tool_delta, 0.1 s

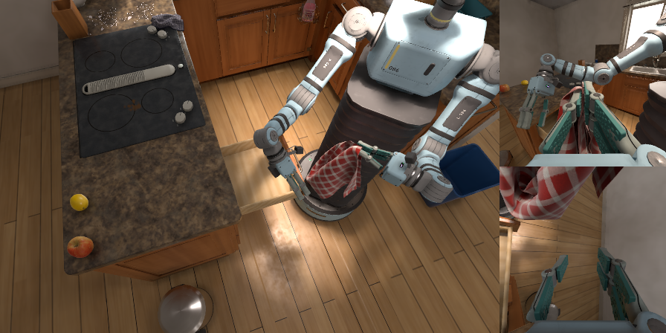R 170 889 347, 52 71 -47, 27 -66 -70, 50. L 342 738 420, -80 7 60, 60 0 80, 3. Camera 1970, 0 90 44, 100 0 0

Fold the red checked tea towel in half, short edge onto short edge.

R500500500 L500500500500500500497
